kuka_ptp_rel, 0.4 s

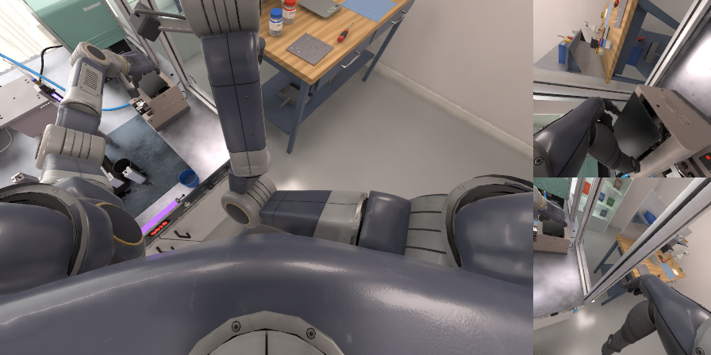R joints -66 64 23 99 -56 -116 5, 425 54 402, 0 0 -100, 100 0 0, 96, tips 15 -12 123, 21 106 124, 4 106 125, -13 107 122, -28 104 102. L joints 41 70 -58 28 82 -44 -86, 726 466 178, 39 37 -84, -71 71 -2, 59, tips 14 5 124, 15 -95 125, 6 -44 67, -10 -42 59, -22 -41 53. Torso joints 667. Camera 91 2 702, 36 -1 -93, -2 -100 0

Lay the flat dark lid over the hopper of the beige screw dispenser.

R: PTP_REL {A1 0.02, A2 0.01, A3 0.03, A4 -0.05, A5 0.02, A6 0.04, A7 0.02}
L: PTP_REL {A1 -0.43, A2 0.09, A3 0.40, A4 -1.07, A5 0.40, A6 0.09, A7 -0.96}
L: GRIP(44.8)
L: SET_thumb({thumb_x 1.3, thumb_y 0.8, thumb_z -0.1})
